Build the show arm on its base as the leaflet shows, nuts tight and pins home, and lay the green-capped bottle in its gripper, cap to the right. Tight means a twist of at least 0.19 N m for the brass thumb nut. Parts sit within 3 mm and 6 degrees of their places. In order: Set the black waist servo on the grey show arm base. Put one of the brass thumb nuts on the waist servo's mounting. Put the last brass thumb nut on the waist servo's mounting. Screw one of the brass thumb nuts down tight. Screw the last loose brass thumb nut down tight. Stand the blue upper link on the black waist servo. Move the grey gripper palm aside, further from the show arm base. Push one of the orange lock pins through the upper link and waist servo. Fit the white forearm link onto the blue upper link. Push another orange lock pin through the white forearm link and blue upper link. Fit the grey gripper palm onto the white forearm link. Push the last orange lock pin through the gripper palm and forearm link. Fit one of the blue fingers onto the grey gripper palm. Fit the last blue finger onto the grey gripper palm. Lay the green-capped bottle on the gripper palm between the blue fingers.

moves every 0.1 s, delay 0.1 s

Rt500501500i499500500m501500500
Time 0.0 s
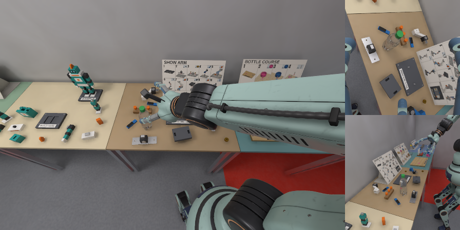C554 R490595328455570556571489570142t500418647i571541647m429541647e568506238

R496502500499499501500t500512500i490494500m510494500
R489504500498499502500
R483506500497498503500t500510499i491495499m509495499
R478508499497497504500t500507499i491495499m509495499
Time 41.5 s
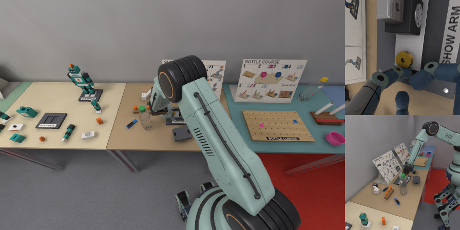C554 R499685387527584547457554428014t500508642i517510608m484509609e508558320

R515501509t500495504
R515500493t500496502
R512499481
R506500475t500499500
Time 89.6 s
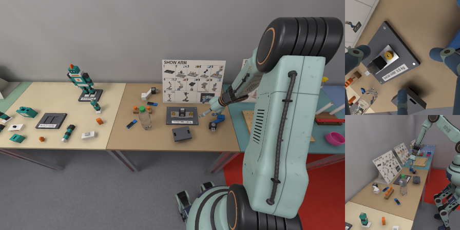C554 R554666377465590527520536409096t500439647i546527647m453527647e562535317

R523507493490530498500t500509500i497499500m503499500
R523506494491532499500t500499500i499500500
R522505495493532499500t500505499i488493498m512493498
R521504497495532499500t500505500i499499500m501499500
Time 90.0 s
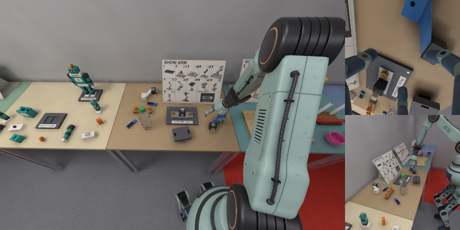C554 R566670373480595524471518406081t500449647i541524647m459524647e563535317

R522503498497532499500t500510499i491495498m508495498
R521502499498532499500t500502501i505503501m495503501
R520503500499532500500t500499500
R520505501501531500500
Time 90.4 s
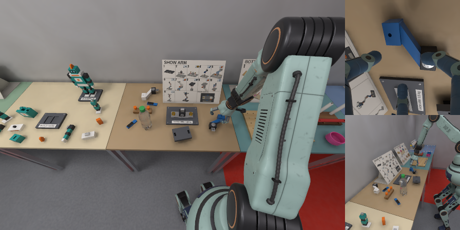C554 R575671373492596526431514429066t500456646i534520646m466520646e564535317

R517510502501524500500i502501500
R510516504500515500500
R505515504500507500500
R502508502
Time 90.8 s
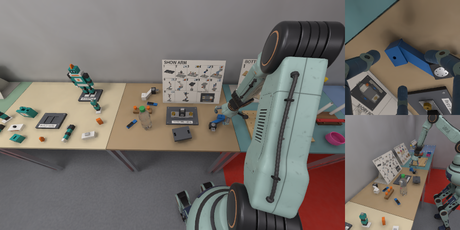C554 R582675374501596527410513458076t500454646i540523647m460523647e566538319

hold
hold
R500508503500500499500t500505500i496497500m505497499
R500516506
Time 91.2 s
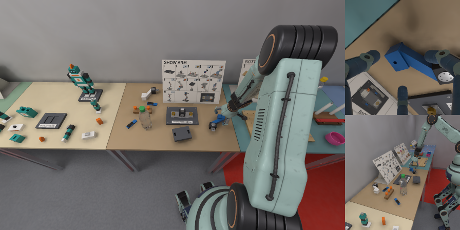C554 R583677374502596528409513460076t500454646i540523647m460523647e566540320

R500519507t500505500i496498500
R501517506t500505500i496498500m504498500
R501514504t500505500i496498500m504498500
R501510504t500505500i496498500m504498500
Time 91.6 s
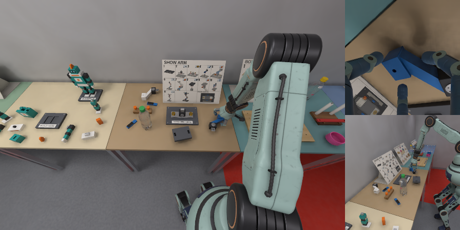C555 R583685376503596527410514460065t500460646i535520647m465520646e567546325

R500506502t500505500i496497500m504498500
Rt500505500i496497500m503498500
Rt500505500i496497500m503498500
Rt500505500i495498500m503498500
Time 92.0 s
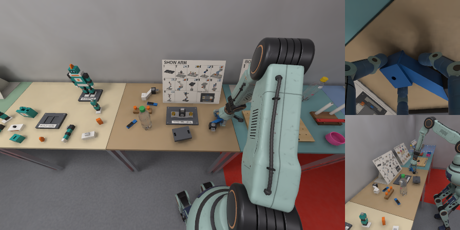C554 R583688377503596528409514460053t500466647i531517647m470518646e567549326

Rt500499500i495498500m499500500
Rt500499500i495498500
Rt500505499i496498499m504497499
Rt500517494i483490492m519489493
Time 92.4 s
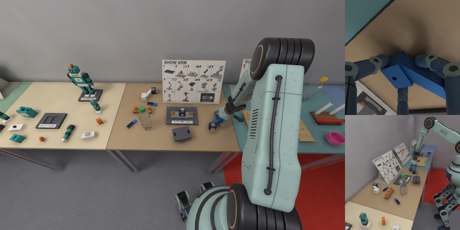C554 R583688377503596528410514460049t500467647i526515647m470518646e567549326

Rt500527489i471483483m531482484
Rt500529486i468482479m535478479
Rt500526487i470486481m536477478
R500499500i471490483
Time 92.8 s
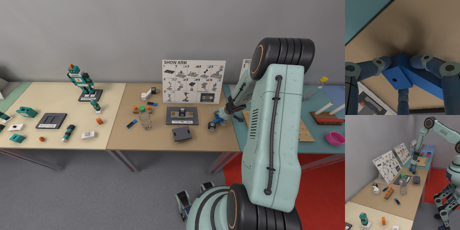C554 R583688377503596528410514460040t500473646i521508644m472518646e567549326

R500493501i471492484m536476478
R500487501i470493484m535475478
R500483500m534475479
R500483499t500523489i470494483m533474479
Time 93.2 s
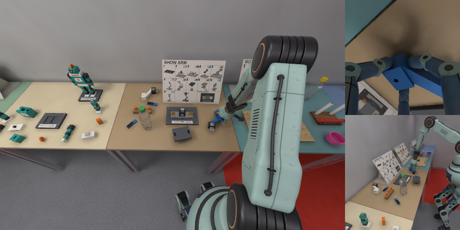C555 R583685377503596528410514460039t500474645i521507644m472519646e567546325

R500489500
R500496500i470495483
hold
hold
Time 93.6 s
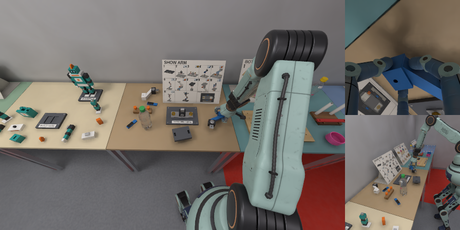C554 R583680377503596528409514460038t500475644i519509644m469518646e566543323

Ri472494484m537475478 B500501499
B500503497
B499506493
R499499500 B499510488
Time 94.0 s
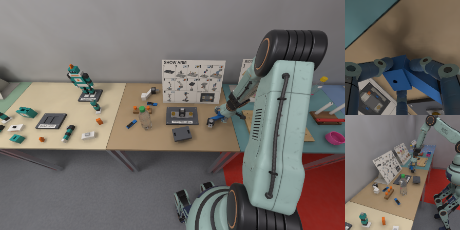C555 R583680377503596528410514460038t500475644i517511644m467517647e566543323

Rt499521490i474494485m539477477 B499514483
B499518480
B499521476
B499524473
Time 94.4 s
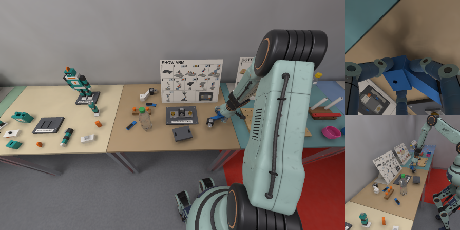C555 R583680377503596528410514460038t500476644i516511644m467517647e566543323

Rt499520491i475494486m540478477 B499527469
B498529466
B498531464
B499534461
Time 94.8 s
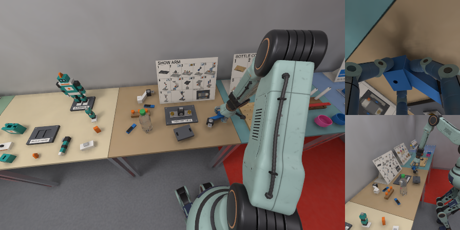C554 R583680377503596528410514460038t500476644i516512644m467518647e566543323

Rt499519491i475494486m540477476 B499536459
B499537457
Rt499518492i476494487 B498537457
B498539455
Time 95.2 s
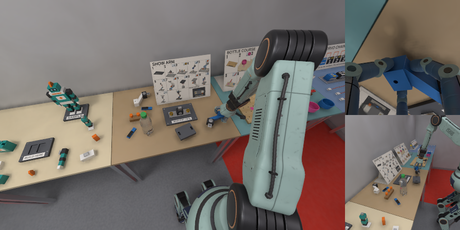C554 R583680378503596528410514460038t500476644i517512644m467518647e566543323

B498539455
Rt499518492i476495487m540478476 B499539455
Rt499518492 B499539456
Rt499518492 B499538457
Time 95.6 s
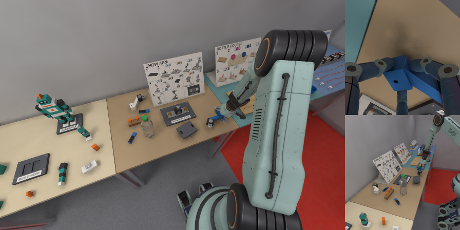C554 R583680378503596528410514460038t500476644i517512644m467518647e566543323

Rt499517492i476496488m541478475 B498536458
Rt498517492 B498535459
Rt498517492 B498533462
Rt498517492 B499532463
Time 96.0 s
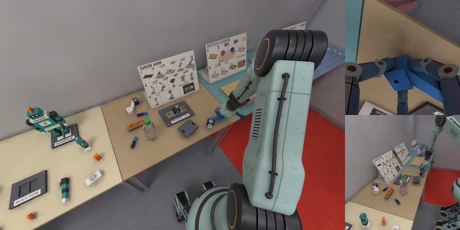C554 R583680378503596528410514460038t500476644i517512645m468519647e566543323

Rt498517493i476496488 B499529467
Rt498516493 B499527469
Rt498516493i476497488 B499523473
Rt498516493 B499520476
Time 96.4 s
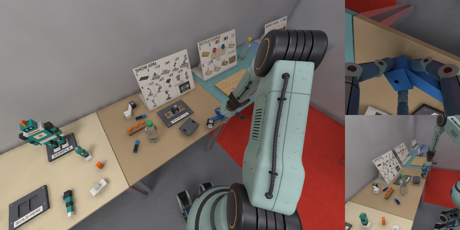C554 R583680377503596528410514460038t500476644i517512645m468519647e566543323

Rt498516493 B499517480
Rt498516493 B499514484
Rt498516493i476498488 B499510489
Rt498516493 B499506493
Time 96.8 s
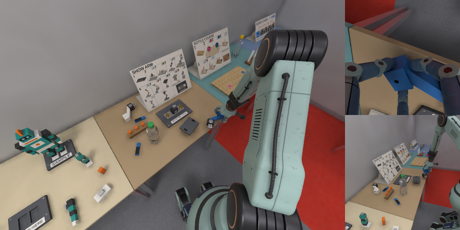C554 R583680377503596528410514460038t500476644i517512645m468519647e566543323

Rt498516493
Rt498516493m540477474
Rt498516493
Rt498516493
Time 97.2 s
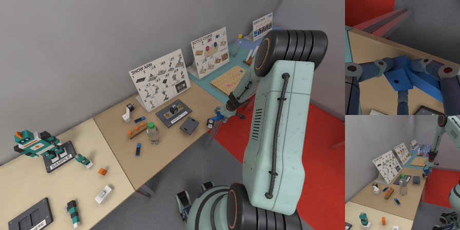C554 R583680377503596528410514460038t500476644i517512645m468519647e566543323

Rt498516493
Rt498516493
Rt498516493
Rt498516493
Rt498515493
Rt498515493
R499499500t498515493
R490492499500504505500t498515493
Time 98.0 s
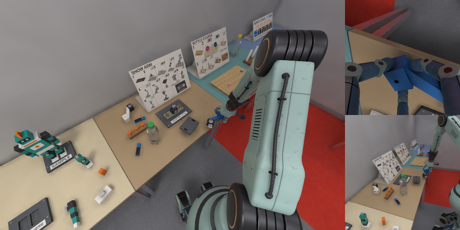C554 R583680377503596528410514460038t500476644i517512645m468519646e566543323

R479483498499509510500t498515493
R469475497498514514500t498515493
R463471495497516517500t498515493
R461469492495517518500t498515493
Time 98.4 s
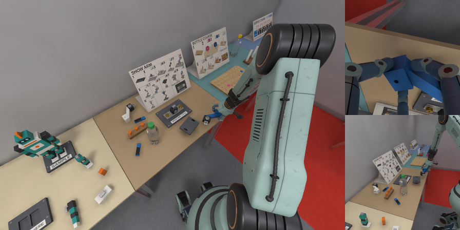C554 R575673377494596527404502471038t500476644i517512645m468519646e564538319

R460470489493518519500t498515493
R457479488491518520500t498515494
R454491489490518521500t498515494
R452500491489519522500t498515494
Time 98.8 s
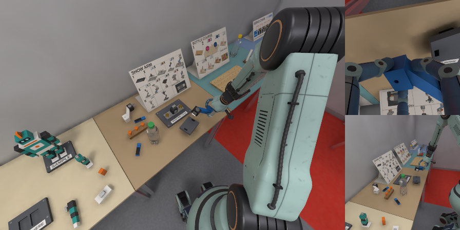C554 R556662372475594522403474499038t500476645i517512645m468519646e559530313

R451505494489519523500t498516493
R452505497490520524500t498516493
R454503500490520524500t498516493
R456501503490520523500t498516493
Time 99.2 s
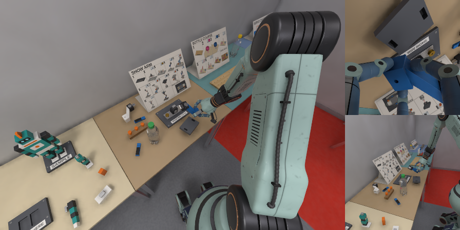C554 R535663369451585518420448531039t500476645i517512645m468519646e556533316

R458500505491521523500t498516493
R462498508491521523500t498516493
R466497511492521522500t498516493
R469496514492522522500t498516493i477498489
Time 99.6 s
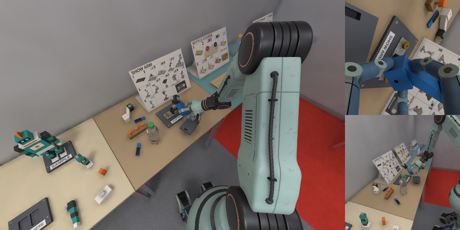C554 R517662371432569525454434559039t500476645i517512645m468519646e553539321

R474496515493522522500t498516493
R479496517494523522500t498516493m541478474
R484497519494524521500t498516493
R490498520495524520500t498516493
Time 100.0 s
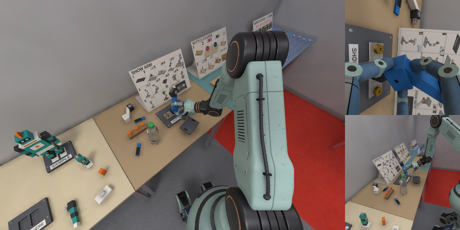C554 R505659378424550542498434575039t500476645i517512645m468519646e549545326

R496500520496524519500t498516493
R501505519497524518500t498516493
R504510516498522516500t498516493
R505515511499516510500t498516493
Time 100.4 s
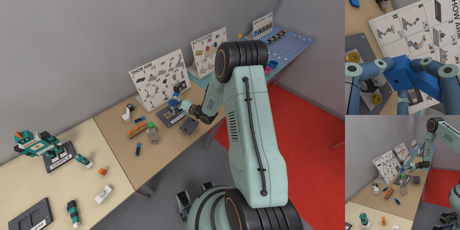C554 R502658386429535561537444574039t500476645i517512645m468519646e544553330

R504517505500509505500t498516493
R503512501t498516493
R501505500t498516493
Rt498516493
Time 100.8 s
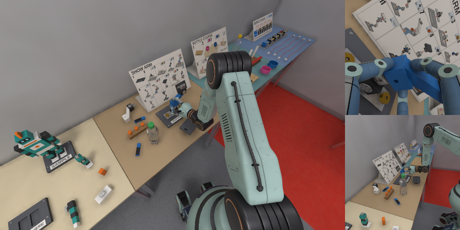C555 R504664390438527574558452566039t500476645i517512645m468519646e541561334

Rt498516493
R500500500501500499500t498516493
R500501499503500498500t498516493
R500502498506501498500t498516493
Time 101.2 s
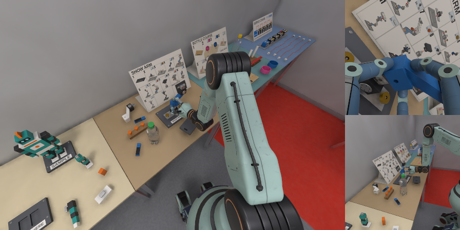C554 R504665390439526574558451565039t500476645i517512645m468519646e541562334

R499503498508501498500t498516493
R499503499509501497500t498516493
R499503499509501497500t498516493
R499503498508501498500t498516493
